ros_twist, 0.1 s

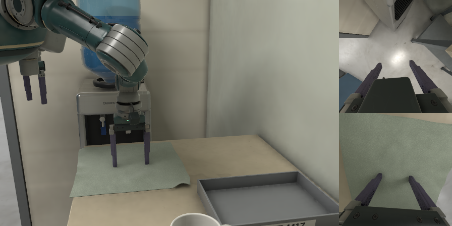R 194 -291 13, 0 0 -100, -72 69 0, 78. L 226 190 115, 0 0 -100, 0 -100 0, 80. Camera -412 -857 409, 78 55 -30, 58 -81 0

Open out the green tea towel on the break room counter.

right_twist: {linear: {x: 0.035, y: -0.039, z: 0.000}, angular: {x: 0.00, y: -0.01, z: 0.11}}
right_gripper: {position: 0.078}
left_twist: {linear: {x: 0.000, y: 0.000, z: 0.000}, angular: {x: 0.00, y: 0.00, z: 0.00}}
left_gripper: {position: 0.080}
